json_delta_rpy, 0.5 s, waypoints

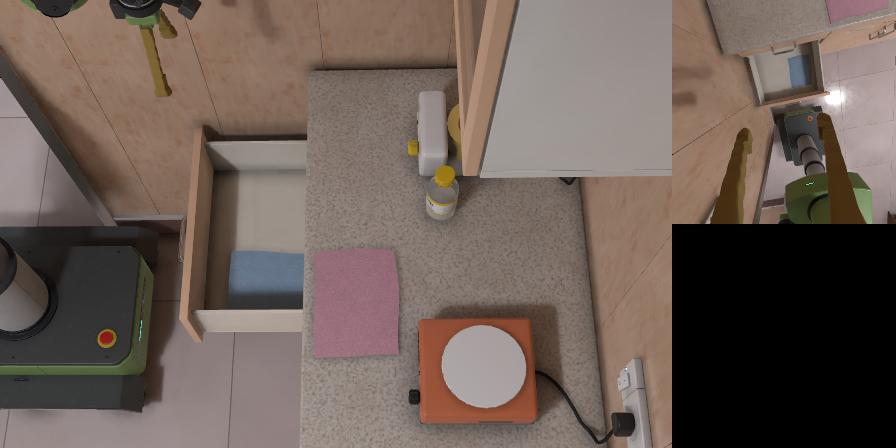R 575 100 691, 0 0 -100, 0 -100 0, 96. Camera 914 -723 1923, -4 40 -92, 100 1 -4

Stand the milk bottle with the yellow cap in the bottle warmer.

{"arm": {"position": {"x": 27.3, "y": -10.6, "z": -7.7}, "rotation": {"roll": 2.5, "pitch": 0.5, "yaw": -7.4}, "grip": 0.73}}
